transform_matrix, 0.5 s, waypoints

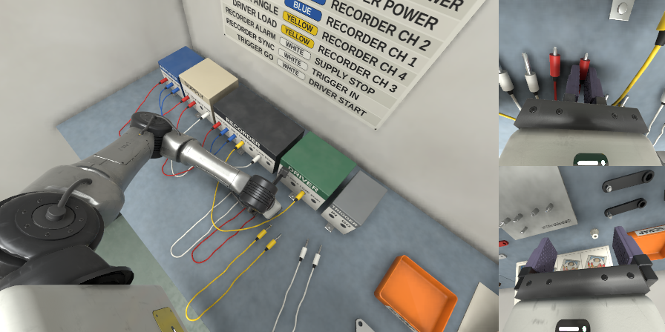R 356 -446 957, 0 0 -100, 0 100 0, 94. L 386 182 836, 25 -1 -97, 0 -100 1, 12. Base. Head 50 62. Camera 202 49 1511, 30 36 -88, 77 -64 0
right matrix: -1.000 -0.001 0.000 0.356 -0.001 1.000 -0.001 -0.446 0.000 -0.001 -1.000 0.957; gripper: 0.094
left matrix: 0.969 -0.003 0.247 0.386 -0.001 -1.000 -0.008 0.182 0.247 0.007 -0.969 0.836; gripper: 0.012
base: 0.000 0.000 0.000
head: 0.871 1.081

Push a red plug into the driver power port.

right matrix: -1.000 -0.001 -0.001 0.356 -0.001 1.000 -0.001 -0.446 0.001 -0.001 -1.000 0.957
left matrix: 0.970 0.031 0.240 0.380 0.031 -1.000 0.005 0.188 0.240 0.002 -0.971 0.870; gripper: 0.000
base: 0.000 0.000 -0.001
